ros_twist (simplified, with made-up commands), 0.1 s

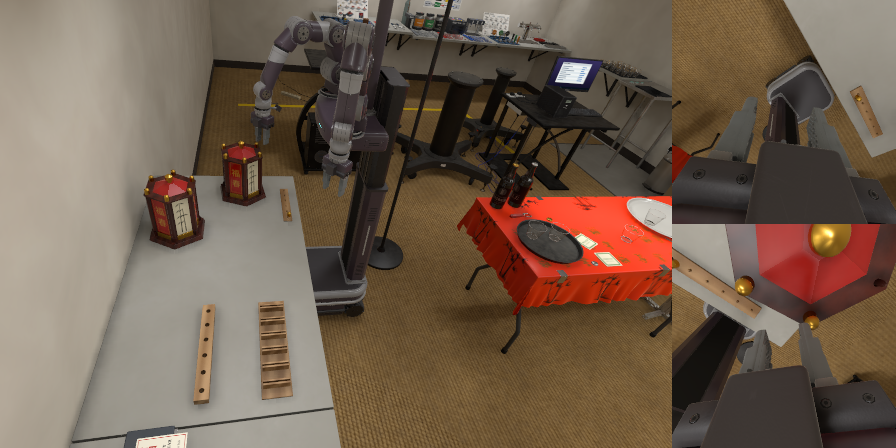R 384 -56 271, 1 0 -100, 74 -67 1, 32. L 146 425 340, 0 0 -100, 70 -71 0, 56. Base. Camera 435 1521 1105, -22 -74 -63, -98 18 13

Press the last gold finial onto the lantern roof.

right_twist: {linear: {x: -0.163, y: 0.208, z: -0.069}, angular: {x: 0.00, y: 0.01, z: 0.14}}
right_gripper: {position: 0.032}
left_twist: {linear: {x: -0.005, y: -0.001, z: 0.001}, angular: {x: 0.00, y: 0.00, z: 0.00}}
left_gripper: {position: 0.056}
cmd_vel: {linear: {x: 0.000, y: 0.000}, angular: {z: 0.00}}
